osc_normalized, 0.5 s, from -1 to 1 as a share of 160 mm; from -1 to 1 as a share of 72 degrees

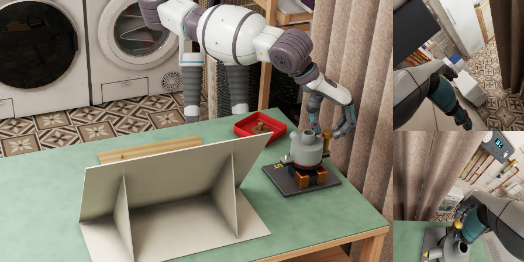R 851 155 145, 1 0 -100, 22 97 0, 27, tips 20 34 153, 34 82 154, 9 81 154. L 572 775 199, 0 0 -100, -100 0 0, 119, tips 21 13 152, 30 -130 154, 6 -130 154. Camera 2231 -368 1035, -84 11 -53, 12 99 2

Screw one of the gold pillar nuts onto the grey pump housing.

[0.003, 0.005, -0.011, 0.003, 0.001, 0.033, 0.92, 0.007, 0.039, 0.006, -0.006, -0.026, 0.002, -0.002, -0.028, 0.000, 0.000, 0.001, 0.000, 0.000, 0.000, 0.000, -1.00, 0.000, 0.000, 0.000, 0.000, 0.000, 0.000, 0.000, 0.000, 0.000]
